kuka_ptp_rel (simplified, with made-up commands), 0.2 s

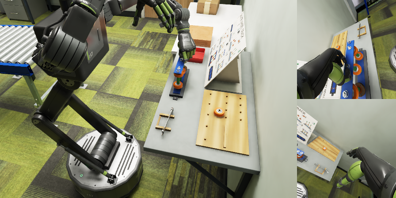R joints 125 36 -69 102 -87 110 -114, 405 -134 1282, 0 0 -100, 100 0 0, 96, tips 15 -12 123, 21 106 124, 4 106 125, -13 107 122, -28 104 102. L joints 104 61 -112 107 109 -45 -26, 464 208 943, 0 1 -100, -47 88 1, 11, tips 18 -29 106, 18 -65 108, 6 -44 74, -10 -41 66, -22 -39 59. Torso joints 400. Base. Camera 595 -816 1599, -22 71 -67, 96 27 -3

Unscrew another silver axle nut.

R: PTP_REL {A1 0.04, A2 -0.03, A3 0.00, A4 -0.07, A5 0.01, A6 0.02, A7 -0.03}
L: PTP_REL {A1 -9.62, A2 -3.45, A3 12.24, A4 -8.77, A5 8.78, A6 -13.69, A7 -23.81}
